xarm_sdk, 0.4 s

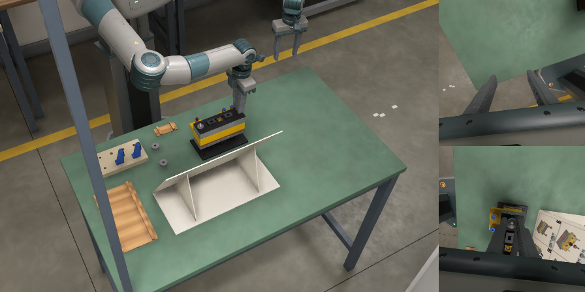R 564 58 158, 0 0 -100, 98 -21 0, 23. L 490 374 187, 0 0 -100, -41 -91 0, 68. Base. Camera 1497 -880 1506, -48 43 -77, 65 76 2
right.set_servo_cartesian([563.8, 57.5, 158.1, -179.8, 0.2, 77.7])
right.set_gripper_position(151)
left.set_servo_cartesian([489.8, 373.7, 187.4, 179.8, 0.0, -24.0])
left.set_gripper_position(451)
base.move(0.0, 0.0, 0.0)

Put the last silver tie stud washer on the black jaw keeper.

right.set_servo_cartesian([563.8, 57.6, 153.8, -179.9, 0.1, 77.8])
right.set_gripper_position(0)
left.set_servo_cartesian([489.9, 373.9, 187.3, 179.8, 0.0, -24.0])
